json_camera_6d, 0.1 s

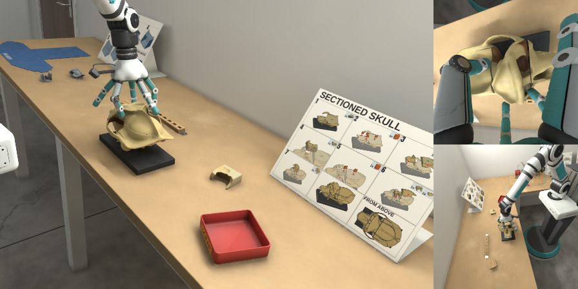R -252 -109 1090, 3 93 37, 45 -34 83, 92, tips 0 -54 146, 113 -36 129, 32 44 146, -32 44 146, -110 -36 132. Base. Camera 1461, 11 -88 -46
{"arm": {"position": [-0.252, -0.109, 1.090], "rotation": [-0.895, -0.141, 0.424, 0.446, -0.342, 0.827], "gripper": 0.092, "thumb": [0.000, -0.054, 0.146], "index": [0.113, -0.036, 0.129], "middle": [0.032, 0.044, 0.146], "ring": [-0.032, 0.044, 0.146], "little": [-0.110, -0.036, 0.132]}, "base": [0.000, 0.000, 0.000]}

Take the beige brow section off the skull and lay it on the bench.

{"arm": {"position": [-0.252, -0.109, 1.090], "rotation": [-0.895, -0.140, 0.423, 0.445, -0.342, 0.828], "gripper": 0.088, "thumb": [0.000, -0.051, 0.146], "index": [0.112, -0.036, 0.129], "middle": [0.030, 0.041, 0.146], "ring": [-0.030, 0.041, 0.146], "little": [-0.113, -0.036, 0.129]}, "base": [0.000, 0.000, 0.000]}
